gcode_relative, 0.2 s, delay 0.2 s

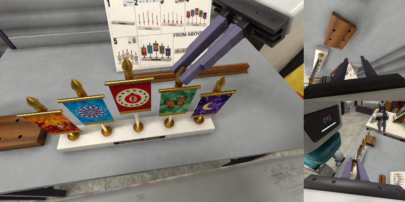R 327 -104 262, -21 72 -67, 96 28 0, 17. L 462 411 162, 42 -53 -74, 78 62 0, 51. Base. Head -10 55. Camera 141 -12 452, 56 -10 -82, -17 -99 0

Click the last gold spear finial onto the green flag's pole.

T1 G91 G1 X0.0 Y-0.3 Z-1.1 A0.0 B0.0 C0.0 S1.4
